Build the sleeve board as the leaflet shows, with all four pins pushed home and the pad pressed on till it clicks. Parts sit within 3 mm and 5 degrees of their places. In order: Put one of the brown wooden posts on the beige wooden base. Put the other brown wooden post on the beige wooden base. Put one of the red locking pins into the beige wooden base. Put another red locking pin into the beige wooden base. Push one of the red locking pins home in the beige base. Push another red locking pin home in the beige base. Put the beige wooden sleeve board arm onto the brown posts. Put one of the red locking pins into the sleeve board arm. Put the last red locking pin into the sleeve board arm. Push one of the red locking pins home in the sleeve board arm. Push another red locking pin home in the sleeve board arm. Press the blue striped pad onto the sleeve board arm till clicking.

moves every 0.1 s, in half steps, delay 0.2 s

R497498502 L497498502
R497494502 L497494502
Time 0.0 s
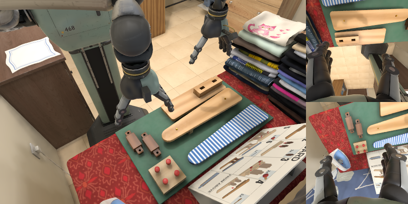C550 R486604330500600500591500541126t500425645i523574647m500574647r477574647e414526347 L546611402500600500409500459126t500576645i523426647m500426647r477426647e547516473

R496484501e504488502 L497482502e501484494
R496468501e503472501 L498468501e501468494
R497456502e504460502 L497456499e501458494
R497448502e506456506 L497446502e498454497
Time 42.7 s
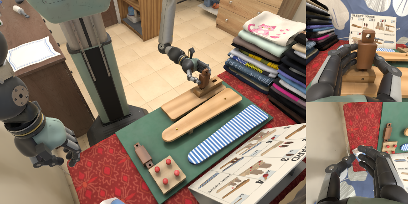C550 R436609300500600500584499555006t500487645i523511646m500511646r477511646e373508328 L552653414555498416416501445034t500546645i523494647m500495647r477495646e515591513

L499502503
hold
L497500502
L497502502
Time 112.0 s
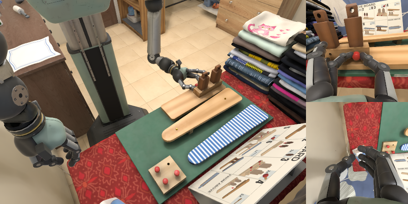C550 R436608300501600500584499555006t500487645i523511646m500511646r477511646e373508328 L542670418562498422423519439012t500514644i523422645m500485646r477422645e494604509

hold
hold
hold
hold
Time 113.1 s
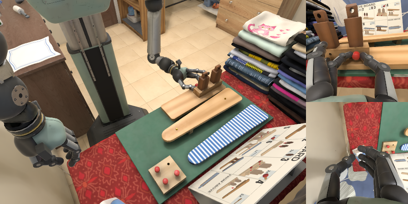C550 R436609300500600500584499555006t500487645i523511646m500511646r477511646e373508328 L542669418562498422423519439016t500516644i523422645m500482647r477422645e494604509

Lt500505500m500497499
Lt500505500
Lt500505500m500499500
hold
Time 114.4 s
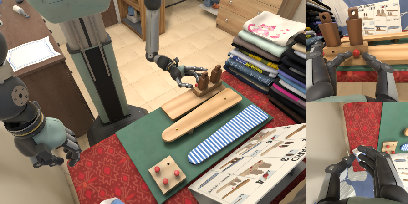C550 R436609300500600500584499555006t500487645i523511646m500511646r477511646e373508328 L539669423562499422423519439025t500523645i523409638m500479647r477408638e493602512

Li500493495r500494495
hold
Li500499499r500498498
L497496502t500502500m500498500
L491490504t500504500i500498498m500496500
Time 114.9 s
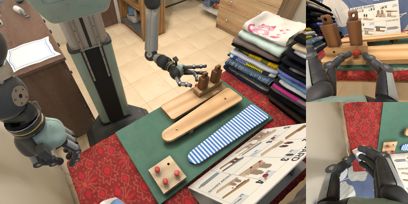C550 R436609300500600500584499555006t500487645i523511646m500511646r477511646e373508328 L539668423562498422423519439025t500523645i523399631m500479647r477399631e493602512

L483486507r500497497
L479482504t500502500
L478478500498500501500
L478476493497498507500i500497497
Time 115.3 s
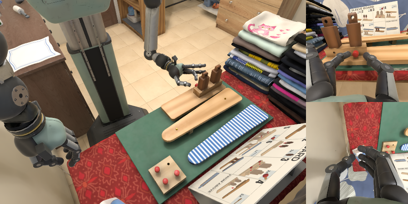C550 R436609300500600500584499555006t500487645i523511646m500511646r477511646e373508328 L536666424562499422423519439032t500526645i523399631m500476647r477400631e492600515

L475476488498496511500
L472474480497496514500
L466472474498496518500
L464472471499496520500e506490508
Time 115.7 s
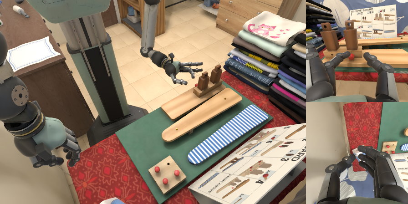C550 R436609300500600500584499555006t500487645i523511646m500511646r477511646e373508328 L532661422564501423423514437033t500526645i523399631m500475647r477400631e492597517

L463472469499496520500
L465474468500498519500
L466478467502498521500
L468482466503498522500
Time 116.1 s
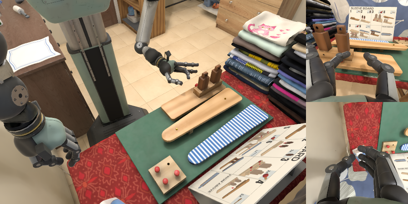C550 R436609300500600500584499555006t500487645i523511646m500511646r477511646e373508328 L524656415565510425424502435033t500526645i523399631m500475647r477400631e492596519

L470484465503496522500
L473486460503498522500
L480486456504498521500
L485488448504498521500
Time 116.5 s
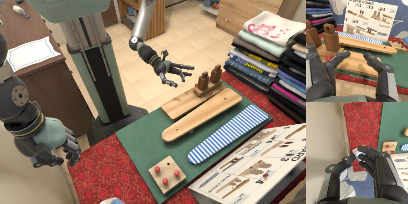C550 R436609300500600500584499555006t500487645i523511646m500511646r477511646e373508328 L518652407564522427427491433033t500526645i523399631m500475647r477400631e491596519

L489488443503498522500e502526470
L489488440503498522500
L489488436504500521500
L490488435504500521500
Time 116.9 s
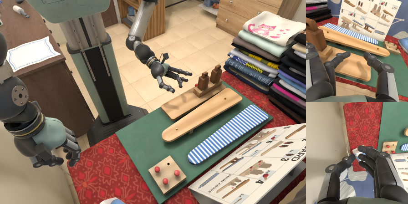C550 R436609300501600500584499555006t500487645i523511646m500511646r477511646e373508328 L515650395561534428430481431033t500526645i523399631m500475647r477400631e490602513

L492488433504500521500
L492490433505500523500
L491492432507500522500
L491494432507500522500e497536430
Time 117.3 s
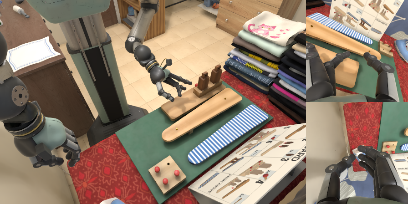C550 R436609300501600500584499555006t500487645i523511646m500511646r477511646e373508328 L513649381555546430434472430033t500526645i523399631m500475647r477400631e488609503

L490496435507500522500
L489496436507500522500
L487496434509500521500
L486498432509498521500
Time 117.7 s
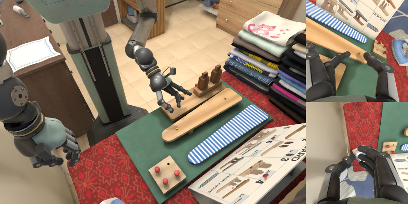C550 R436609300501600500584499555006t500487645i523511646m500511646r477511646e373508328 L511648366547558433439466428033t500526645i523399631m500475647r477400631e486616488

L487498430512498521500e489520407
L486500428512498521500
L484500429512498518500
L484500429512498518500
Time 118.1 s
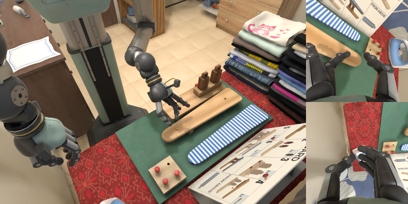C550 R436609300501600500584499555006t500487645i523511646m500511646r477511646e373508328 L508648348536570439447462424033t500526645i523399631m500475647r477400631e483620469

L486498428515496519500e498498391
L487498430517496518500
L486498432517496518500
L487500437518494517500
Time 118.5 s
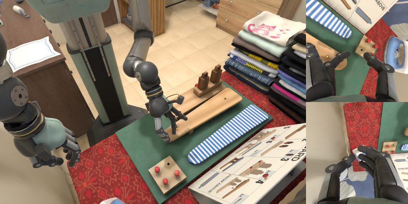C550 R436609300501600500584499555006t500487645i523511646m500511646r477511646e372508328 L505649334529580447453463420033t500526645i523399631m500475647r477400631e482620446

L487500441520494516500
L491500446520492516500
L491502451520492516500
L493502457522492514500
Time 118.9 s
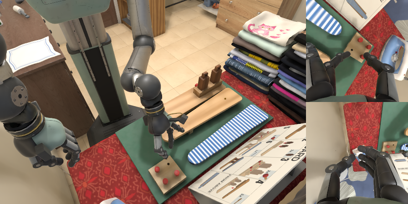C550 R436609300501600500584499555006t500487645i523511646m500511646r477511646e372508328 L502650321520589460461470413033t500526645i523399631m500475647r477400631e482614425

L495504463522492514500
L495506467522492514500
L495508470520492513500
L496510472519492511500
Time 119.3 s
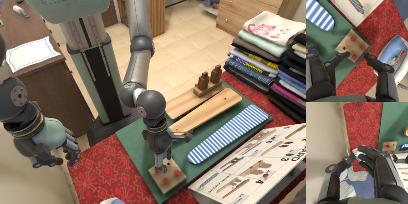C550 R436609300501600500584499555006t500487645i523511646m500511646r477511646e372508328 L500652311512596476470480407033t500526645i523399631m500475647r477400631e481604407

L497514473519492511500
L497512481518494509500
L498510487514494507500
L502508492512494507500
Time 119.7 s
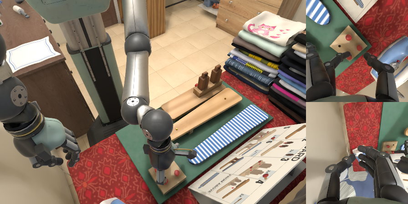C550 R436609300501600500584499555006t500487645i523511646m500511646r477511646e372508328 L499655305505600491477493403033t500526645i523399631m500475647r477400631e479591393

L499506496509496506500
hold
hold
hold
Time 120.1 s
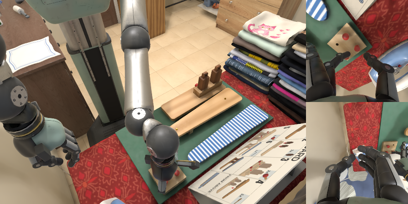C550 R436609300501600500584499555006t500487645i523511646m500511646r477511646e372508328 L499657303500600500480500402033t500526645i523399631m500475647r477400631e480583387

hold
hold
L504498507
L506496508
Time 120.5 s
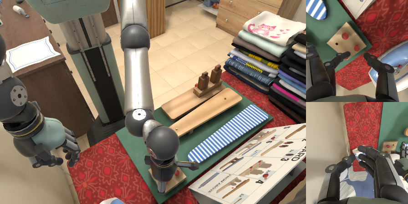C550 R436609300501600500584499555006t500487645i523511646m500511646r477511646e372508328 L499657303500600500480500402033t500526645i523399631m500475647r477400631e480583387

hold
L501496504500500500500
hold
hold
